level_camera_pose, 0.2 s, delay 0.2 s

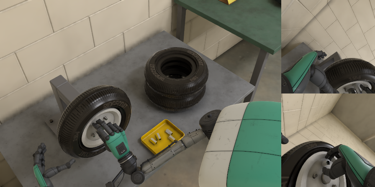R -189 904 658, -66 1 75, -1 -100 0, 29, tips 15 25 124, 23 69 126, 6 69 125, -10 41 65, -22 40 59. L -329 934 576, 48 1 88, 88 -1 -48, 96, tips 15 21 118, 21 -115 119, 4 -115 120, -13 -116 117, -28 -113 96. Base. Camera 1208, -3 74 67, 100 4 0
R453726414434501575499400500029t500500500i500500500m500500500r500500500l500500500 L418734394548501588588499452096t500500500i500500500m500500500r500500500l500500500 B500500500

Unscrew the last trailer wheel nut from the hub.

R453726414435501576563446555029t500499500m501500500r500500501l501499501 L418733394548501588588499452096t500499500m500501500l500501500
